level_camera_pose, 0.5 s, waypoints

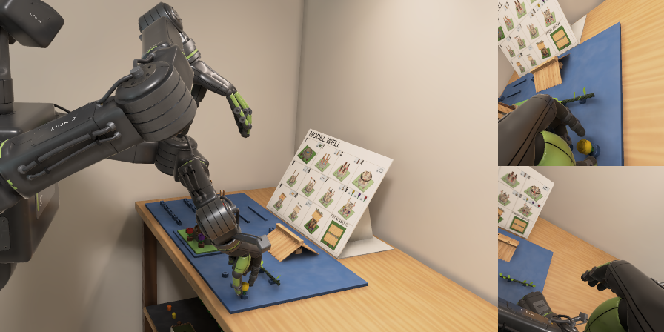R -60 209 1033, 0 100 0, 99 0 15, 96, tips 15 -12 123, 21 106 124, 4 106 125, -13 107 122, -28 104 102. L 15 562 1060, -3 100 8, -55 5 -83, 17, tips 15 -24 124, 15 -69 126, 6 -43 74, -10 -41 66, -22 -39 59. Base. Camera 601, 1 26 96, 100 -4 0
R485552508500600500599500515096t500500500i500500500m500500500r500500500l500500500 L504640515497600508445505417017t500500500i500500500m500500500r500500500l500500500 B500500500

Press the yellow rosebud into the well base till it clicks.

L504640515497600508445505417000t500491501i501511500
